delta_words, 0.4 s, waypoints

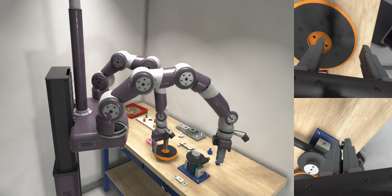R 363 601 837, 0 100 0, -13 -1 -99, 9. L 104 716 1075, 0 100 0, -88 0 -48, 67. Base. Camera 787, 1 35 94, 100 -4 0

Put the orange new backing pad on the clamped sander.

R right 0 tipaway 0 close 8 L left 3 down 23 away 6 tipaway 0 B500500500
